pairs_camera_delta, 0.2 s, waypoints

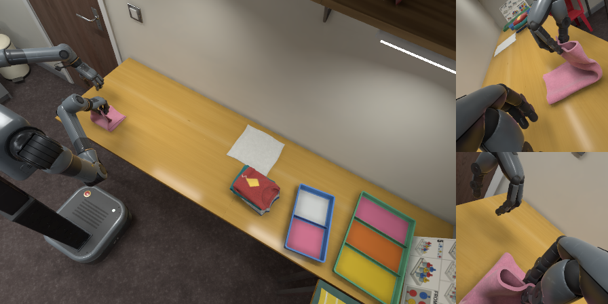R -697 -225 1419, -9 46 89, 46 -77 44, 0, tips 16 36 125, 24 52 125, 6 52 126, -13 48 121. L -785 -384 1504, -11 49 86, -94 -33 7, 45, tips 17 -16 123, 26 -77 125, 6 -77 125, -15 -77 121. Base. Camera 2115, 11 -50 -86

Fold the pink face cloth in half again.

R: position x=+9 y=-9 z=+12 rotation rx=-5.3 ry=-2.5 rz=+1.6 thumb thumb_x=+7 thumb_y=+43 thumb_z=-23 index index_x=-2 index_y=-25 index_z=-12 middle middle_x=+0 middle_y=-14 middle_z=-8 ring ring_x=+0 ring_y=+0 ring_z=+0 | L: position x=+0 y=+0 z=+0 grip=+1 thumb thumb_x=+0 thumb_y=+0 thumb_z=+0 index index_x=+0 index_y=+0 index_z=+0 ring ring_x=+0 ring_y=+0 ring_z=+0
